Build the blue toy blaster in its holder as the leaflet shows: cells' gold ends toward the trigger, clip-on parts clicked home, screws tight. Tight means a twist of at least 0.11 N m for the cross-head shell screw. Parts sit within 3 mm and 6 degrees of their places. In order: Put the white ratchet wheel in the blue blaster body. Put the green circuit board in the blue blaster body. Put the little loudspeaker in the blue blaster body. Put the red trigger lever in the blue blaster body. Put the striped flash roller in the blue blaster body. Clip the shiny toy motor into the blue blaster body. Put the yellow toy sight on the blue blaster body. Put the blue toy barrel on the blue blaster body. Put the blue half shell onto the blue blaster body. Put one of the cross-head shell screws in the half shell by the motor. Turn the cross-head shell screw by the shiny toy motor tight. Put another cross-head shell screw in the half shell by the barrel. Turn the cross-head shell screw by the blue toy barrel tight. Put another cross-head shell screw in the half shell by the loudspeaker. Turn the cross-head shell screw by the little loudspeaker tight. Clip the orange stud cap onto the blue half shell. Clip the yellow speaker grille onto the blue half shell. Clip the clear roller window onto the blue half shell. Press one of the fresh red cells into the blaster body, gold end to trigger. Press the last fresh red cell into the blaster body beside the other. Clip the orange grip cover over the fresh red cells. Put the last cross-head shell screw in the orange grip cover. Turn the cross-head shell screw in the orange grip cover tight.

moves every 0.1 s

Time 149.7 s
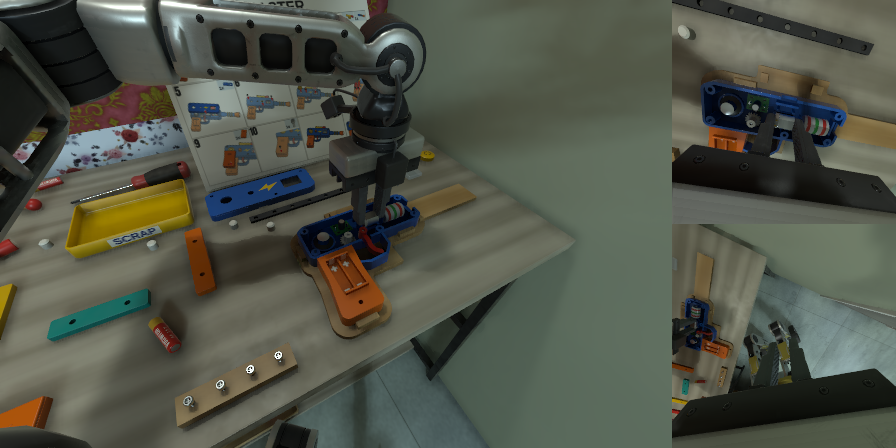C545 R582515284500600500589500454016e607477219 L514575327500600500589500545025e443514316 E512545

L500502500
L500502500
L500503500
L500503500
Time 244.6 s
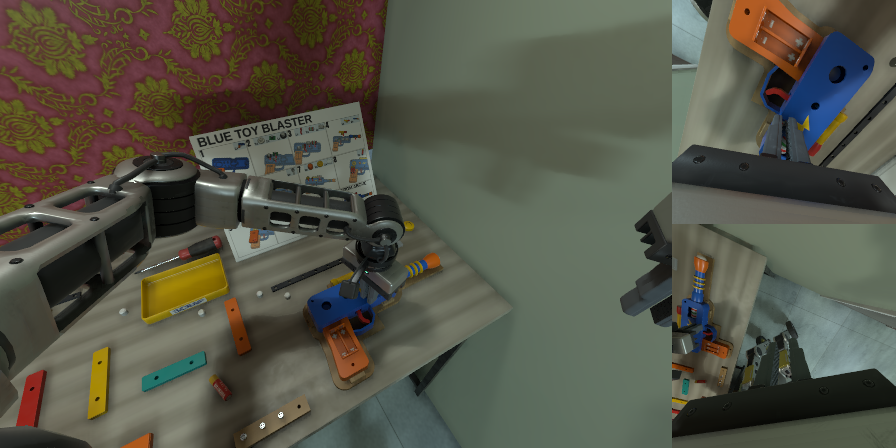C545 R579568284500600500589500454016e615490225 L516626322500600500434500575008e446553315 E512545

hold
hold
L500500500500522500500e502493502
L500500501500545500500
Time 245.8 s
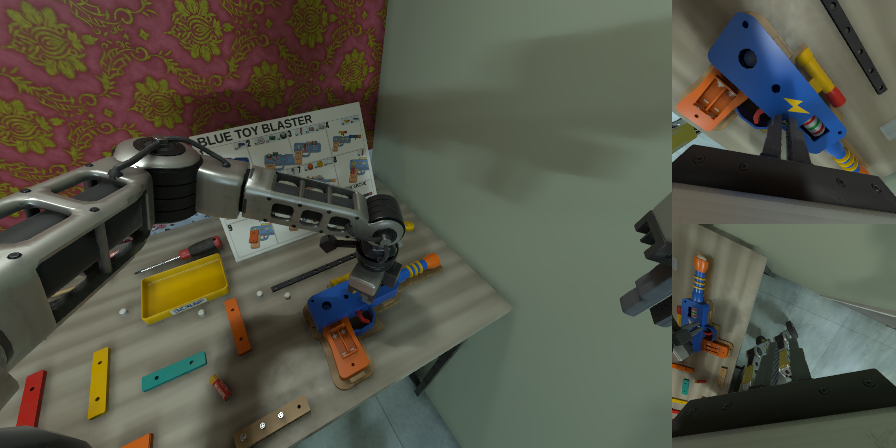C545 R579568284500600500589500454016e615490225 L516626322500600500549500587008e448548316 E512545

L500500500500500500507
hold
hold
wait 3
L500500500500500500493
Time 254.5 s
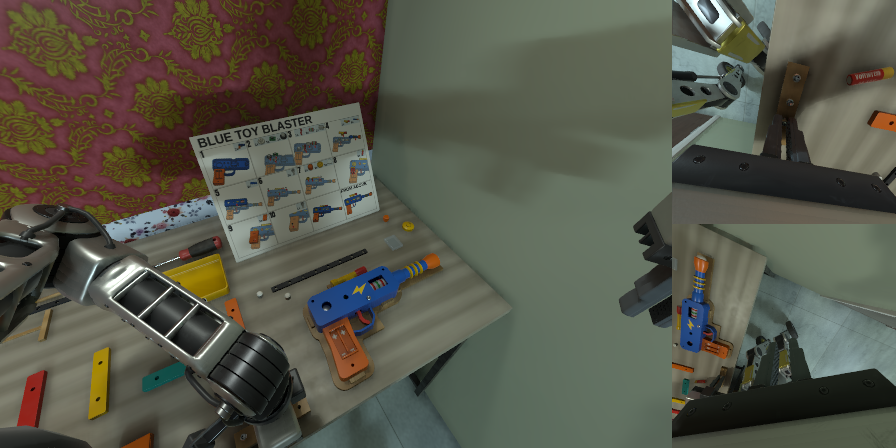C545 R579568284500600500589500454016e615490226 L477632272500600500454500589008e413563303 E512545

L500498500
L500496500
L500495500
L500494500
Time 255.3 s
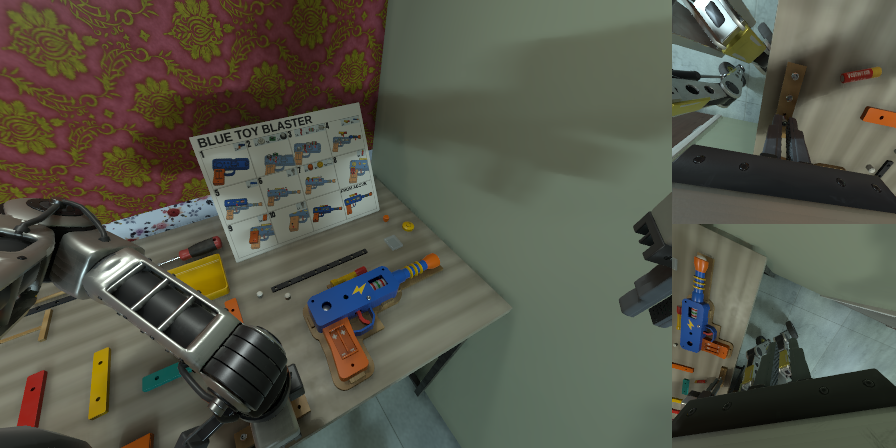C545 R579568284500600500589500454016e615490226 L477627272500600500454500589008e413561304 E512545

L504487507500492500500
L508484514500485500500
L511483519500482500500
L512484519500482500500
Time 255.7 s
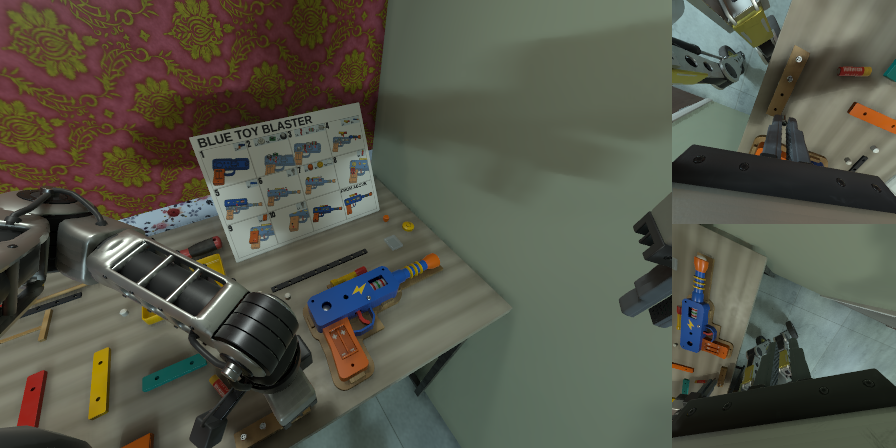C545 R579568284500600500589500454016e615490226 L481620279500600500436500577008e414559305 E512545

L512490518500482500500
L512495518500482500500e506497505
L511499517500482500500e507499504
L512500517500482500500e507501503
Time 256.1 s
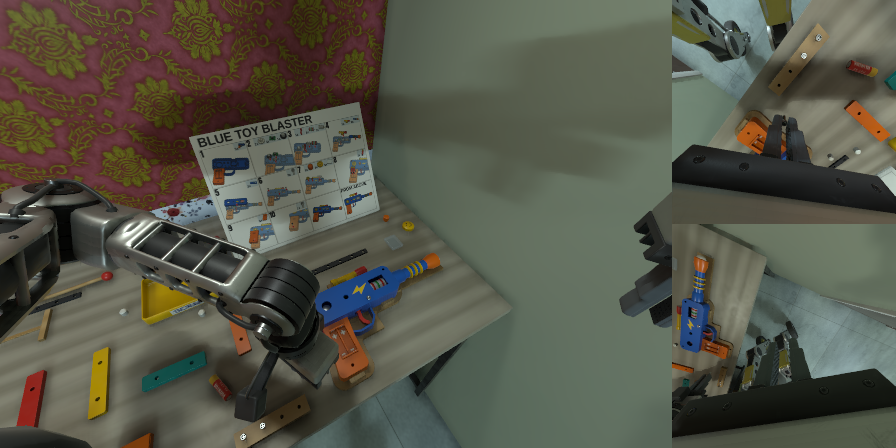C545 R579568284500600500589500454016e615490226 L486617286500600500417500556008e417557307 E512545

L512500517500482500500
L513500517500482500500
L513501516500482500500
L512500517501482500500
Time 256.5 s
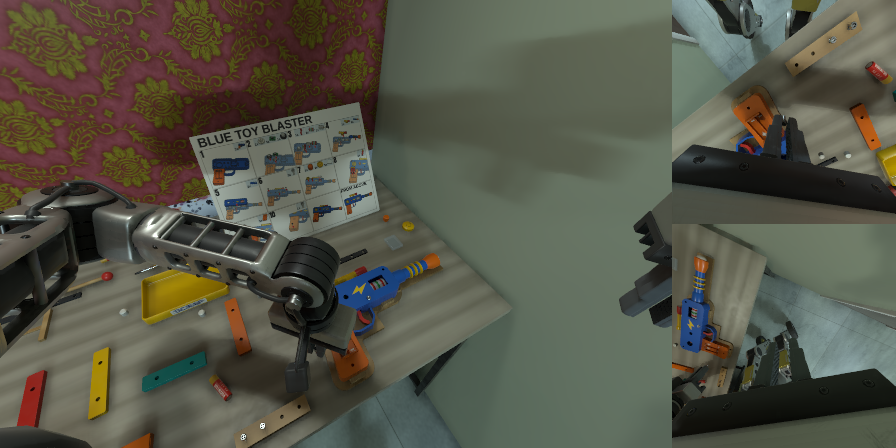C545 R579568284500600500589500454016e615490226 L492618294500600500405500531008e421559308 E512545

L512500517501482499500
L512500518500482499500
L513500517500482500500
L513500517500482500500
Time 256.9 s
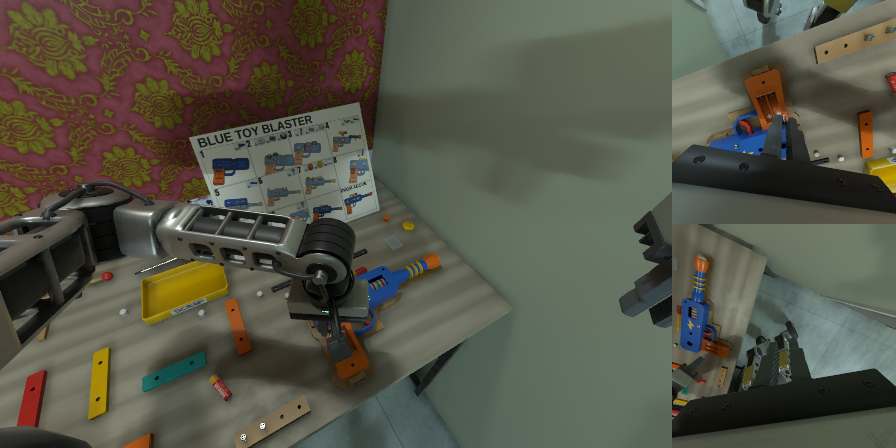C545 R579568284500600500589500454016e615490226 L497618301500600500400500503008e425560309 E512545

L512500517500482500500
L511499516500482500500
L512499516501482500500
L513500518501482500500
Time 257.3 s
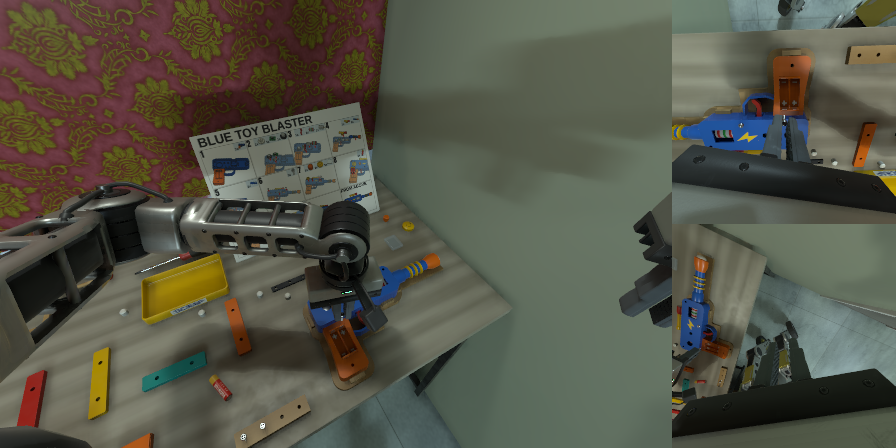C545 R579568284500600500589500454016e615490226 L503617309500600500403500476008e430561310 E512545

L513500518500482500500
L512500517500482500500
L512500517500482500500
L513500517500482500500
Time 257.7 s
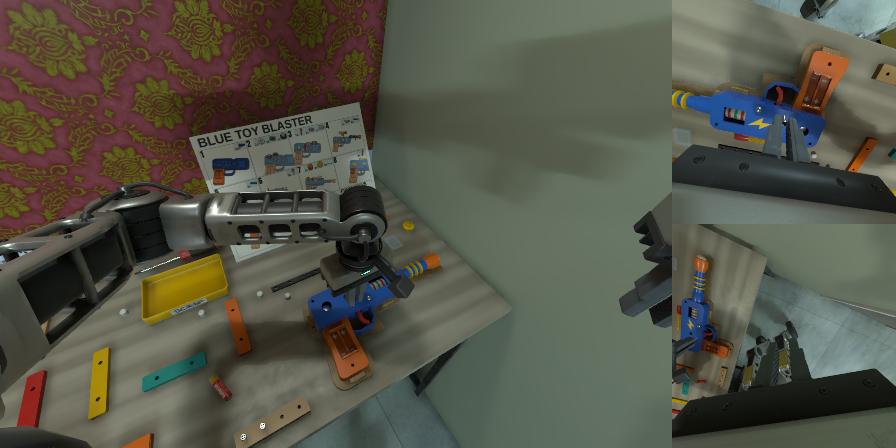C545 R579568284500600500589500454016e615490226 L508617317500600500414499450008e436562310 E512545

L513500517501482500500
L513500516501482499500
L512500516500482499500
L511501517500482500500
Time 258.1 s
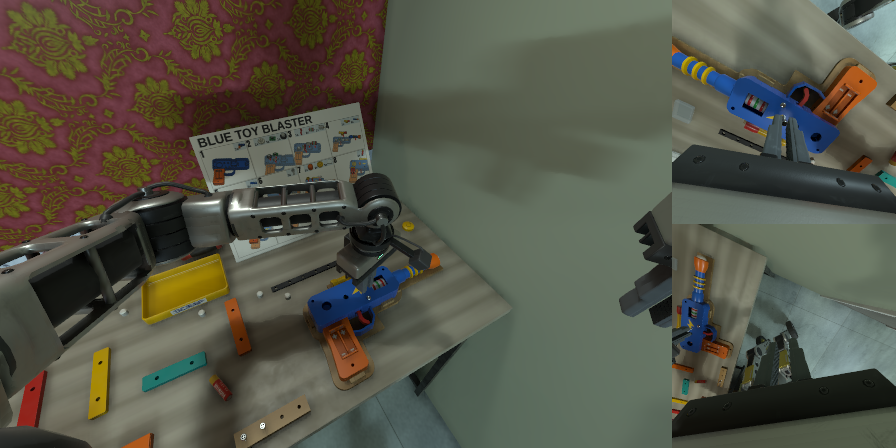C545 R579568284500600500589500454016e615490226 L514618324500600500431500428008e442563311 E512545

L512500517500482500500
L513500517501482500500
L512500517501482500500
L512500517500482500500
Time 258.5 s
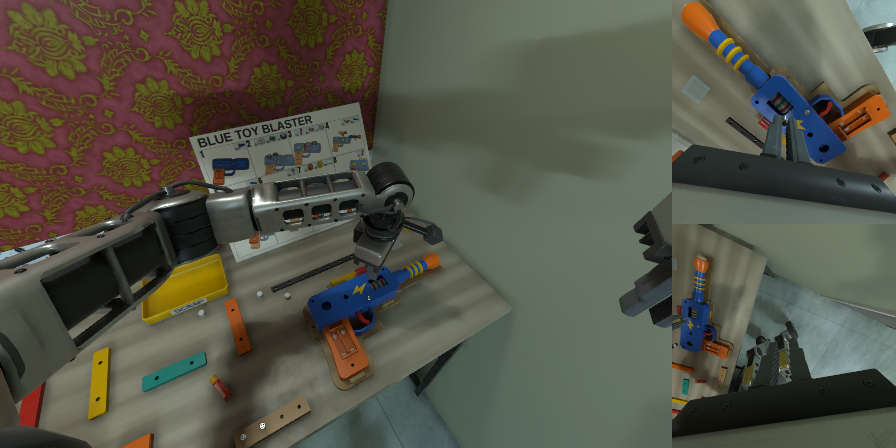C545 R579568284500600500589500454016e615490226 L519618332500600500454500411008e449563311 E512545

L512500516500482500500
L513501515501482500500
L511504514501482499500
L508508512500483499500
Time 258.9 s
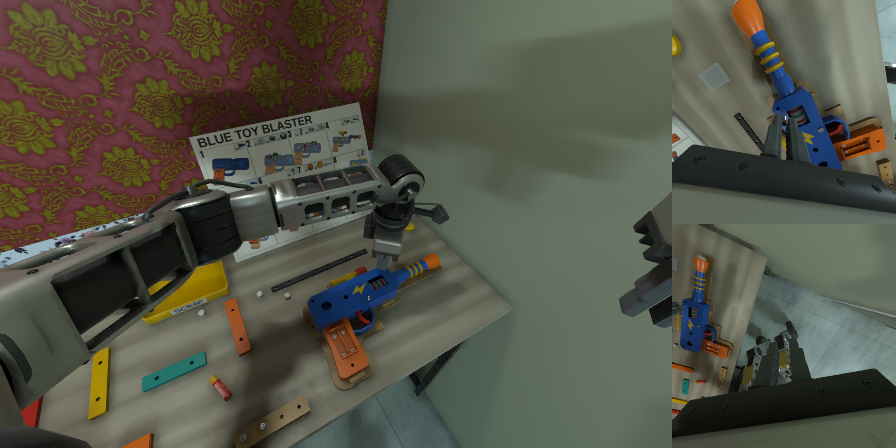C545 R579568284500600500589500454016e615490226 L524619338500600500480500402008e457562310 E512545

L505508508500487500500
L503506505500491500500
L502503503
hold
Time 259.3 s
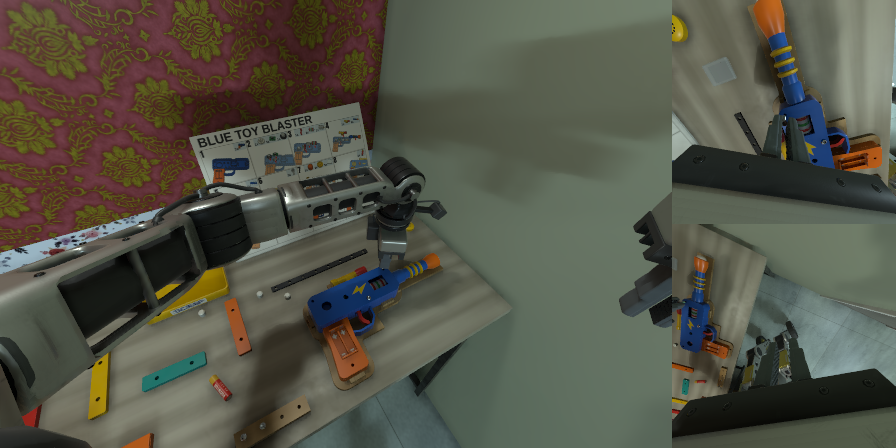C545 R579568284500600500589500454016e615490226 L525621340500600500491500400008e460563309 E512545

L500500500
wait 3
L500501499
L501502499
hold
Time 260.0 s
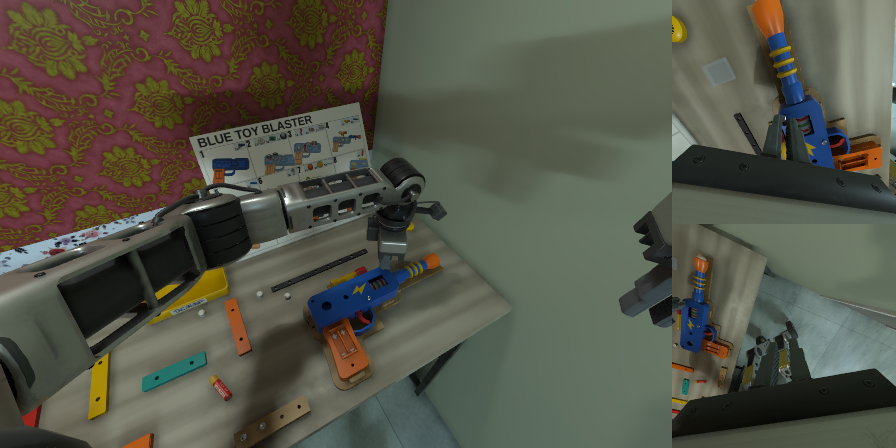C545 R579568284500600500589500454016e615490226 L525622340500600500491500400008e460563309 E512545

L500502500
L500502500
L500502500
hold
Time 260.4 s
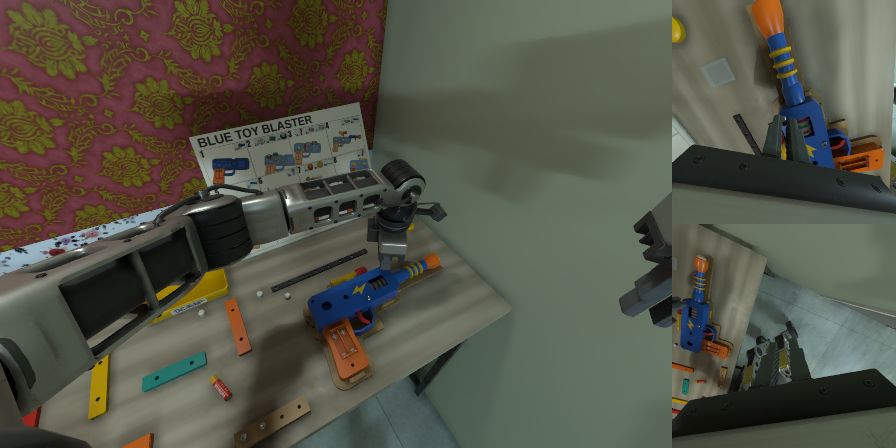C545 R579568284500600500589500454016e615490226 L526622340500600500491500400008e460563309 E512545

L500501500
hold
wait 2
L500501500
hold
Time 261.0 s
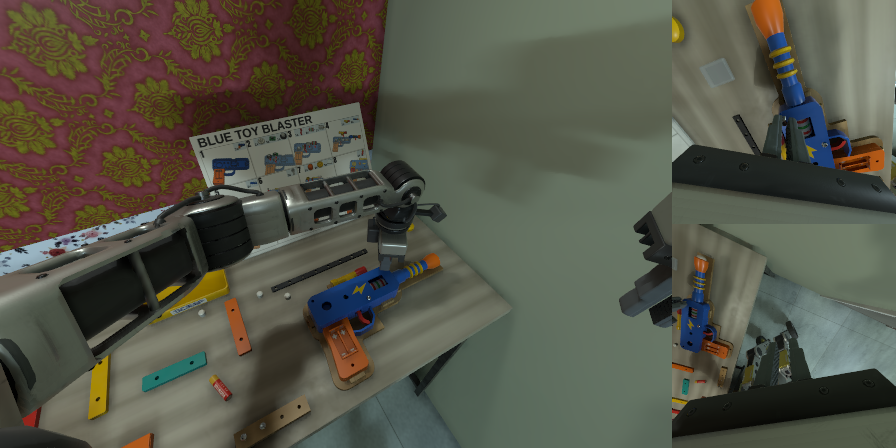C545 R579568284500600500589500454016e615490226 L526623340500600500491500400008e460563309 E512545

L500502499
L500503499
L500504500
L500503500
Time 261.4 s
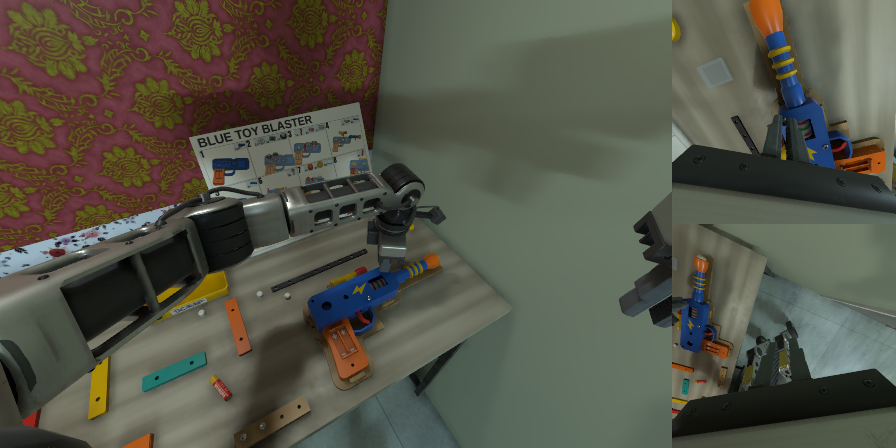C545 R579568284500600500589500454016e615490226 L526624340500600500491500400008e460564309 E512545

L501503500
L501503500
L500503500
L500503500
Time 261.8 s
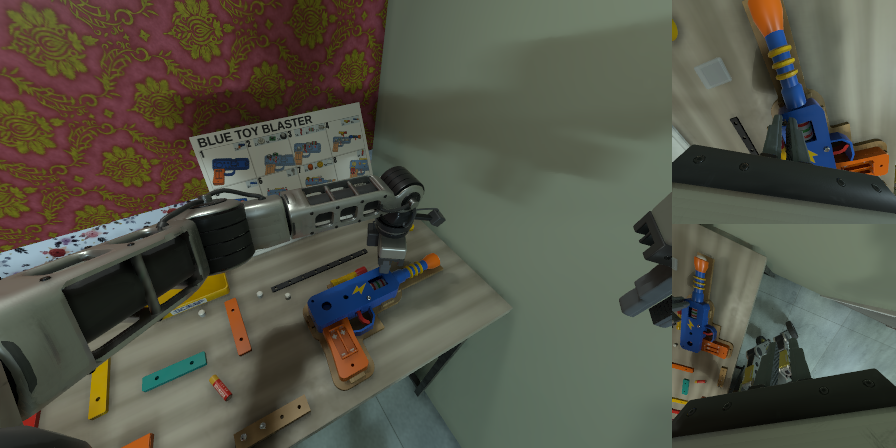C545 R579568284500600500589500454016e615490226 L526625340500600500491500400008e461564308 E512545

L500503500
L500505500
hold
L500506500
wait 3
L500504500
L500502500500503500500
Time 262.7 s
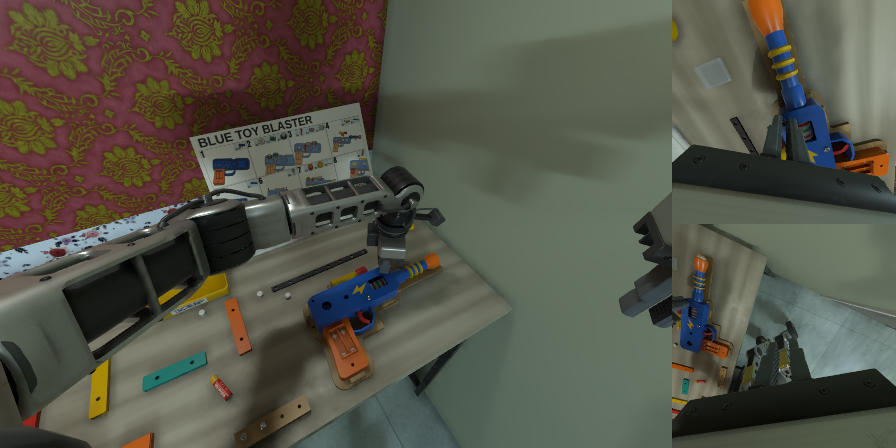C545 R579568284500600500589500454016e616490226 L526625340500600500491500400008e461564308 E512545

L500501500500522500500
L500501499500542500500
L500501499500551500500
L500501499500552500500
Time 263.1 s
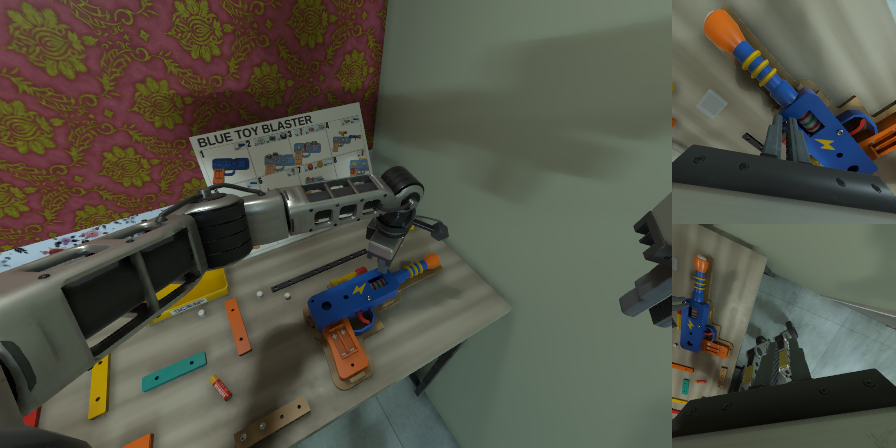C545 R579568284500600500589500454016e615490226 L526625340500600500442500418008e461562309 E512545

L500501500500552500500
L500501500500553500500
L500501500500553500500
L500501500500552500500
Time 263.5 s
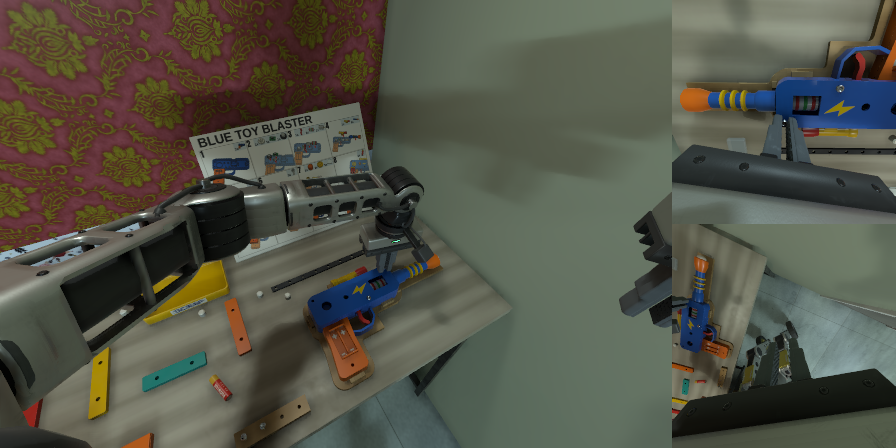C545 R579568284500600500589500454016e615490226 L526625340500600500401500485008e460560311 E512545

L500501500500552500500
L500501500500552500500
L501501500500553500500
L501501500500553500500
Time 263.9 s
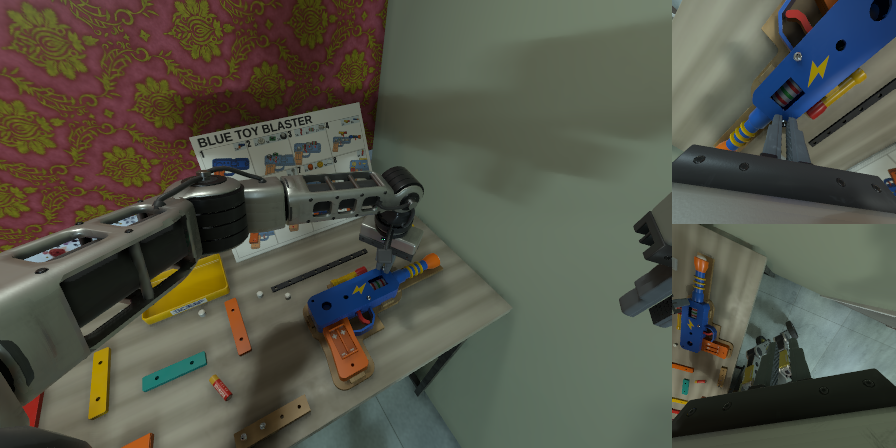C545 R579568284500600500589500454016e615490226 L526625340500600500420500560008e460557311 E512545

L501501500500552500500
L501502500500552500500
L501502500500553500500
L501502500500553500500
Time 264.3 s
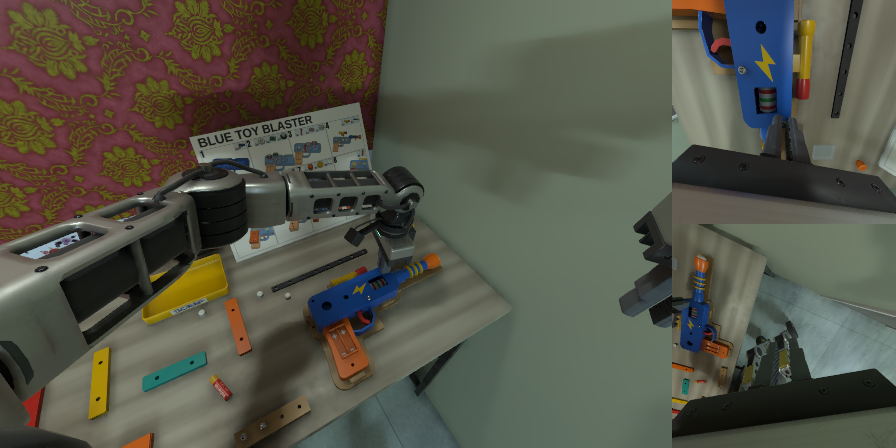C545 R579568284500600500589500454016e615490226 L526625340500600500487500599008e461555312 E512545

L501501500500552500500
L501501500500552499500
L501501500500553499500
L501501500500553500500
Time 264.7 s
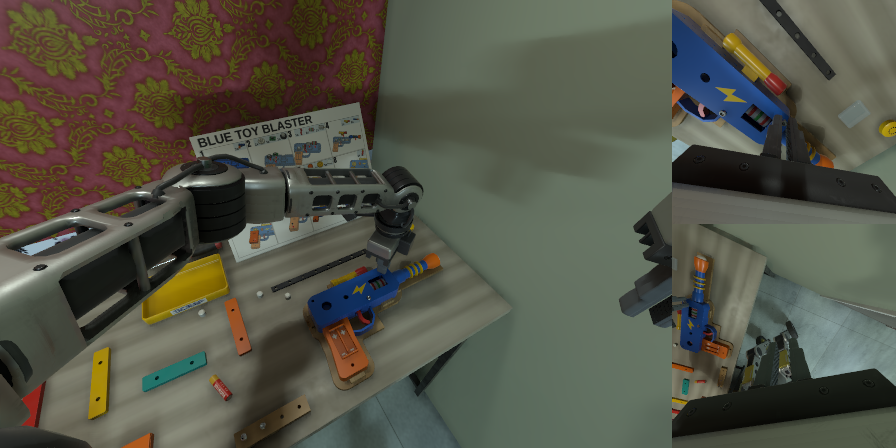C545 R579568284500600500589500454016e615490226 L525625340500600500562500579008e461553313 E512545

L501501500500552500500
L501501500500552500500
L501501500500553500500
L501501499500553500500
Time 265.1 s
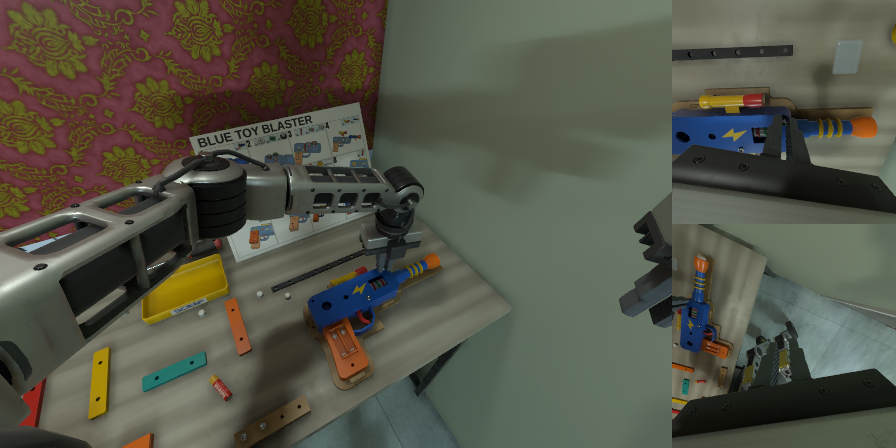C545 R579568284500600500589500454016e615490226 L525626340500600500599500511008e461552313 E512545

L501501499500552500500
L501501499500552500500
L500501499500553500500
L500501499500549500500
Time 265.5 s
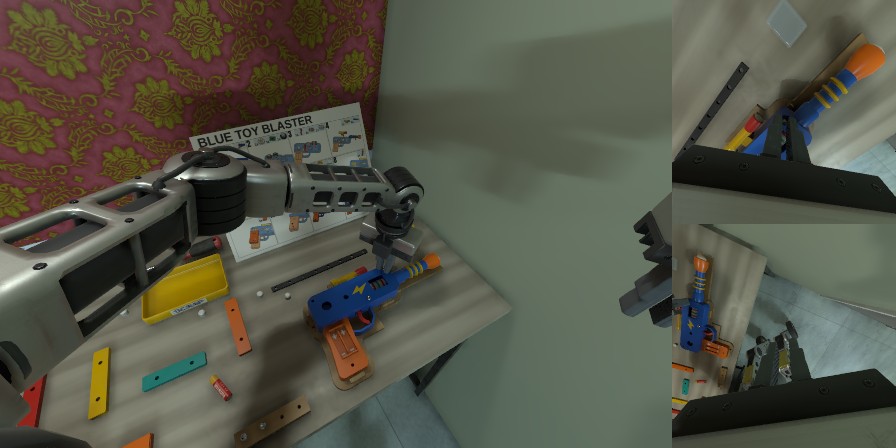C545 R579568284500600500589500454016e615490226 L526626340500600500577500436008e461551313 E512545

L500501499500530500500
L500501499500511500500
hold
hold
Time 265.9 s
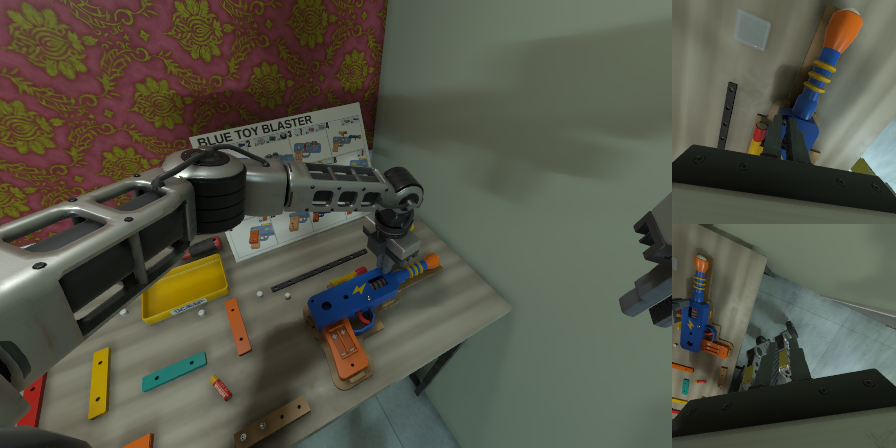C545 R579568284500600500589500454016e615490226 L526626340500600501557500418008e461550314 E512545

L500501499499499500507
hold
hold
hold
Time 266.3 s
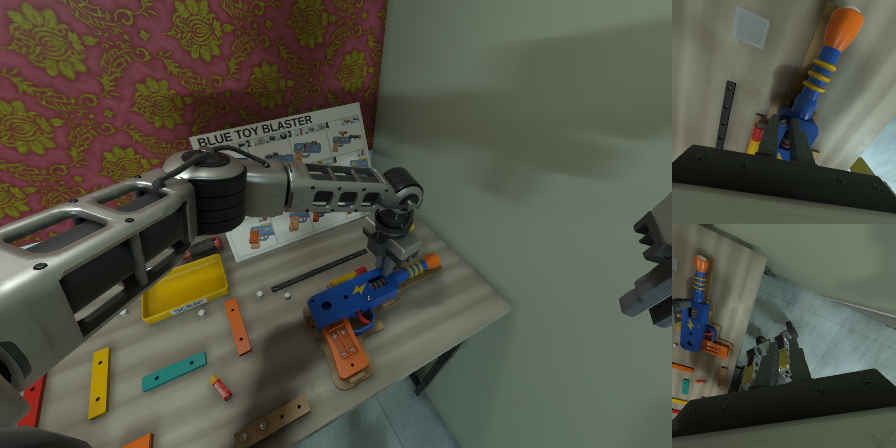C545 R579568284500600500589500454016e615490226 L525626339500600500557499418015e461551313 E512545

L500499501
hold
L500499501500497500500
L500499500500478501500
L500500500500458501500
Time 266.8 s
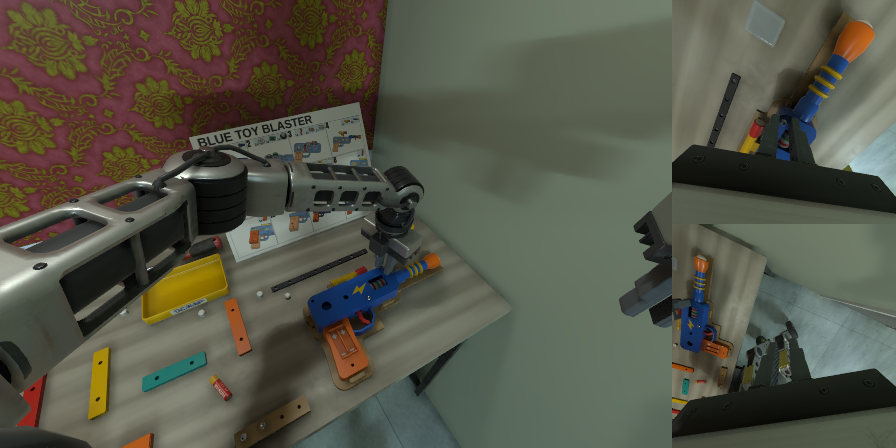C545 R579568284500600500589500454016e615490226 L526625339500600500574500433015e461551313 E512545

L501500500501449500500
L500500500500448500500
L500500500500448500500
L500501500500447500500
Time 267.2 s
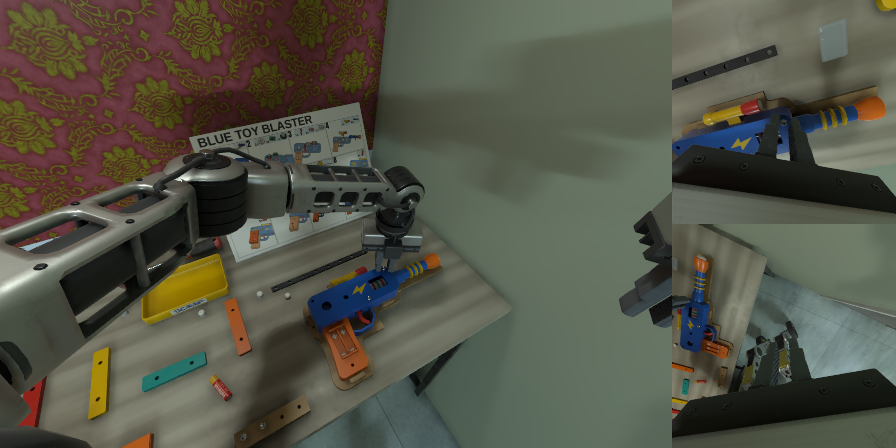C545 R579568284500600500589500454016e615490226 L526625340500600500600500506015e461551313 E512545

L500501500500447500500
L499500500500448500500
L500500500500448500500
L500500500500448500500e498507499
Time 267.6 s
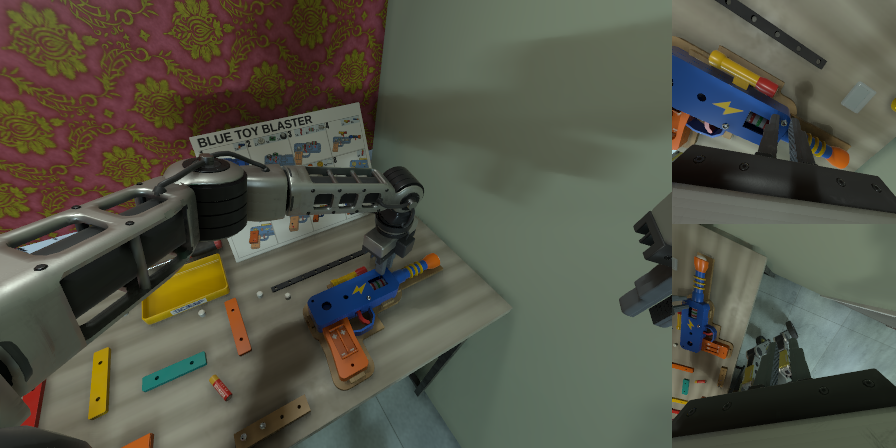C545 R579568284500600500589500454016e615490226 L526626340500600499565501576015e461553313 E512545

L500500500501448500500e498507499
L500500500500447500500
L500500500500447500500
L500500499500448500500
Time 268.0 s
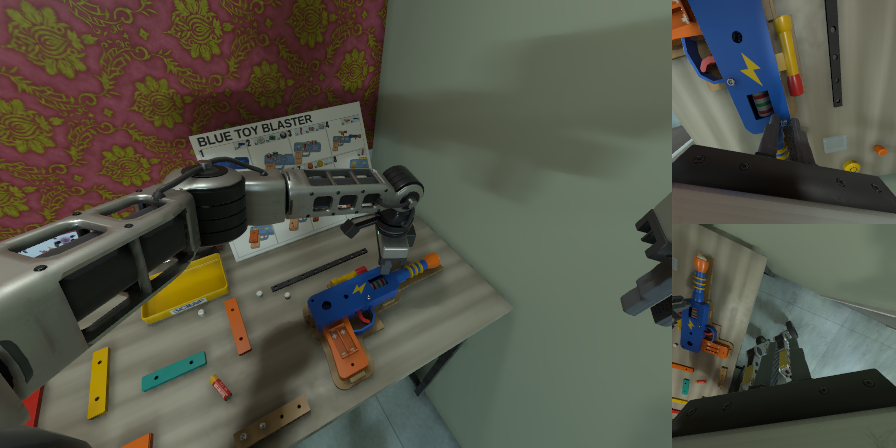C545 R580566284500600500589500454016e616488226 L526624340500600500491500600015e461553312 E512545

L500500499500448500500
L500500500500447500500
L500500500500447500500
L500500500500448500500
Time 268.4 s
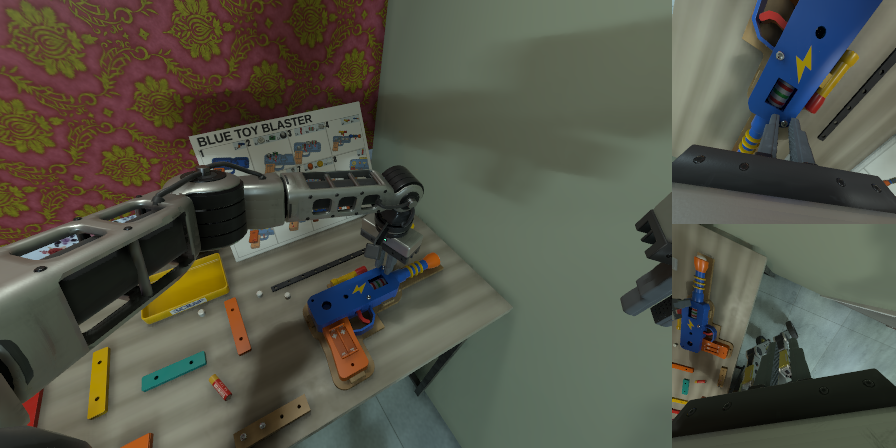C545 R580566284500600500589500454016e616488226 L526624340500600500422500563015e461555312 E512545

L501500500500448500500
L501500500500448500500
L500500500500448501500
L500501500500447501500
